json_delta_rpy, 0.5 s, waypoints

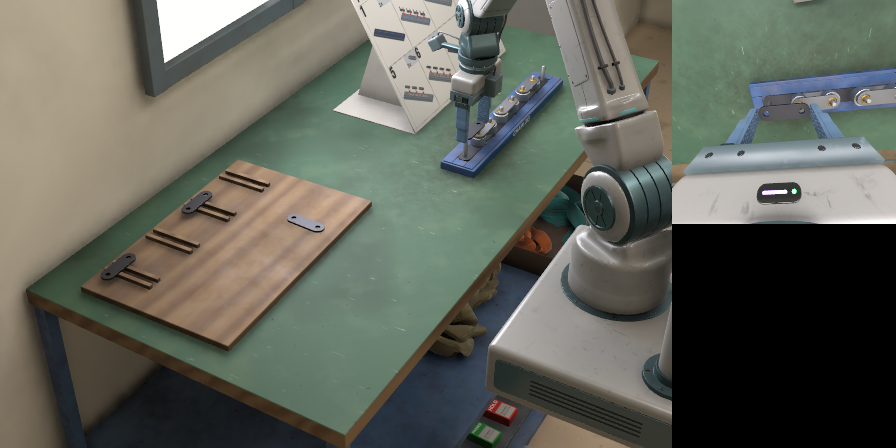R 446 -303 75, 0 0 -100, -2 -100 0, 74. Base. Camera -254 1257 1058, 44 -69 -58, -85 -53 -2

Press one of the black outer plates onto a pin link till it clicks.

{"arm": {"position": {"x": -0.8, "y": 0.2, "z": -8.4}, "rotation": {"roll": 0.0, "pitch": 0.0, "yaw": 0.7}, "grip": 0.58}, "base": {"forward": 0.1, "left": 0.0, "turn_left": 0.0}}
